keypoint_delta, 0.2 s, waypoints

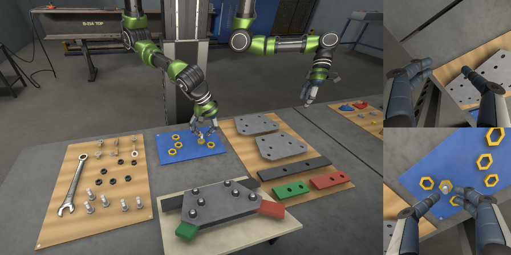R 61 484 562, -5 100 0, -98 -5 21, 26, tips 0 -22 146, 12 21 147, -12 20 146. L 532 406 713, 0 100 0, -32 0 -95, 55, tips 0 37 146, 12 -36 146, -12 -36 146. Base. Camera 537, 2 63 77, 100 -4 0

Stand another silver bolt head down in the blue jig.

R494466495496500502505501500t500500500i500500500m500500499 L499500499502500504499499496t500500500i500500500m500500500
